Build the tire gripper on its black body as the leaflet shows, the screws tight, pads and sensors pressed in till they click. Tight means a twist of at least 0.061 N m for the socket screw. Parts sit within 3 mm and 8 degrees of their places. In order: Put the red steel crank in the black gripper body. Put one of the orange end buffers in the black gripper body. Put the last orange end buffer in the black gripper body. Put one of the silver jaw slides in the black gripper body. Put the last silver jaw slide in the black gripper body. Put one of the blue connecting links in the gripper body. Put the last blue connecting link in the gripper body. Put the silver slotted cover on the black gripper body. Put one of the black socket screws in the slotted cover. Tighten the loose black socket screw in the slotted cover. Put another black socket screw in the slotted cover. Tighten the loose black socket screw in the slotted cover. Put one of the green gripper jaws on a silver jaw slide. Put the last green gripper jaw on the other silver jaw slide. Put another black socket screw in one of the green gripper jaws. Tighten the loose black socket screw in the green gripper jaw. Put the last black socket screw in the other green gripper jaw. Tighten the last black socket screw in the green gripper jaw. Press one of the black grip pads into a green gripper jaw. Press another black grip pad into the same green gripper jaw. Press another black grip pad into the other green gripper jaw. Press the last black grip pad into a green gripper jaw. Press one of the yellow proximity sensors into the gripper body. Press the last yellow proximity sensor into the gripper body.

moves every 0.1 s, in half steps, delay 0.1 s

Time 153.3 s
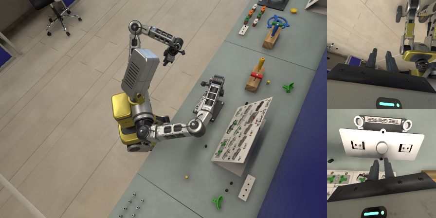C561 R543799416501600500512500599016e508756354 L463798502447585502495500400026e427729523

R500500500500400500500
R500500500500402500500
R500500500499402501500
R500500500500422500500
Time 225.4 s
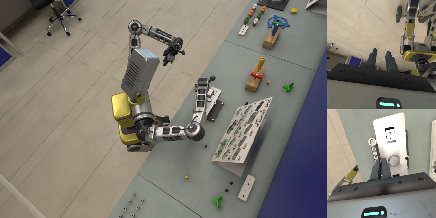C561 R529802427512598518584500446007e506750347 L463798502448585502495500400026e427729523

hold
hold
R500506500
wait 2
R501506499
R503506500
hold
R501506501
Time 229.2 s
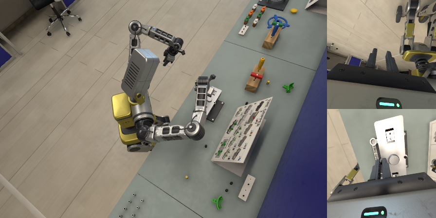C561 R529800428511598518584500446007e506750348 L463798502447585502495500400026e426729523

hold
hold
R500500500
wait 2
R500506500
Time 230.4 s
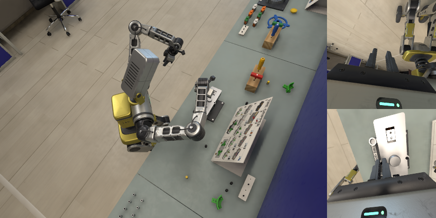C561 R529802428511598518584500446007e506751348 L462798502448585502495500400026e427729523

R501506501
hold
R499506501
hold
R497506500
R499506499
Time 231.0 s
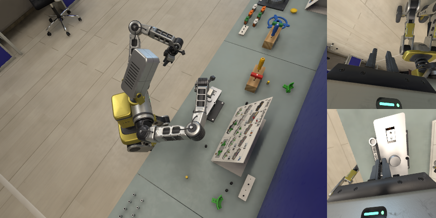C561 R529802428512598518584500446007e506751348 L463798502448585502495500400026e427729523

R500506497
hold
R501506499
hold
R503506500
R500506500
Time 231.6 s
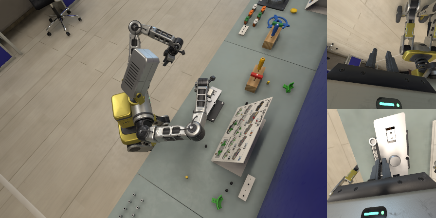C561 R529802428511598518584500446007e506751348 L462798502448585502495500400026e427729523

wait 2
R500506500
R501506501
hold
R499506501
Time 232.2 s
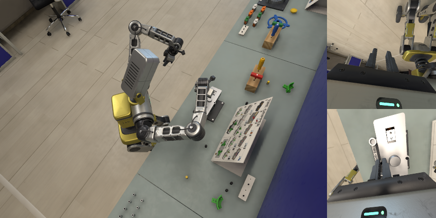C561 R529802428511598518584500446007e506751348 L462798502448585502495500400026e427729523

R497506500
R496506498
R497506497
R499506496
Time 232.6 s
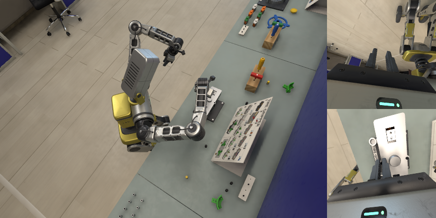C561 R529802428512598518584500446007e506751347 L463798502448585502495500400026e427729523

R503506497
R504506499
R504506502
hold
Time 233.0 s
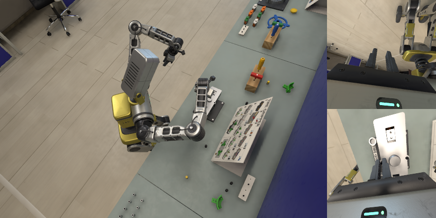C561 R529802427511598518584500446007e506751348 L462798502448585502495500400026e427729523

hold
R499506501
hold
hold
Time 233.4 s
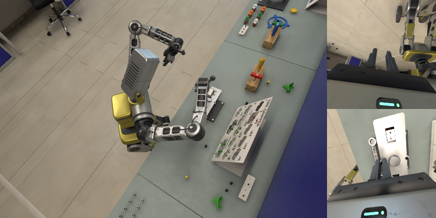C561 R529802428511598518584500446007e506751348 L463798502448585502495500400026e427729523

R500494500
R499482499
R500470500
R500470500
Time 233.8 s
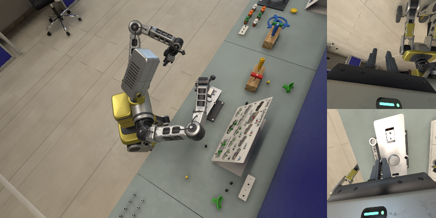C561 R529799427511598518584500446007e505750348 L463798502447585502495500400026e427729523

R499482501
hold
R500500500
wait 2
R501506499
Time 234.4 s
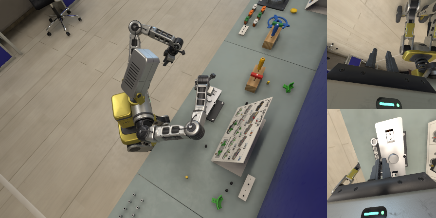C561 R529796428511598518584500446007e505749348 L463798502447585502495500400026e426729523

R501512499
R501516499
R500518500
R500516500
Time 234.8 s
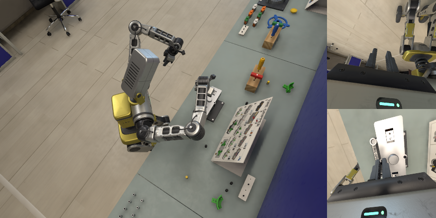C561 R529799427511598518584500446007e506750348 L463798502447585502495500400026e427729523

R500514500
Re499496501
hold
hold
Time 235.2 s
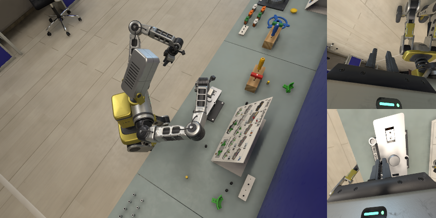C561 R529801427511598518584500446007e506750348 L463798502447585502495500400026e426729523

hold
R500506500
R500512500
R500510500
hold
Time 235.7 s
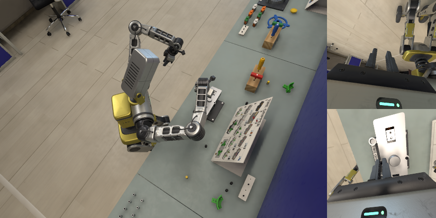C561 R529802427511598518584500446007e506750348 L463798502448585502495500400026e426729523

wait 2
R501506501
R499506501
hold
R499506499
hold
R500506497
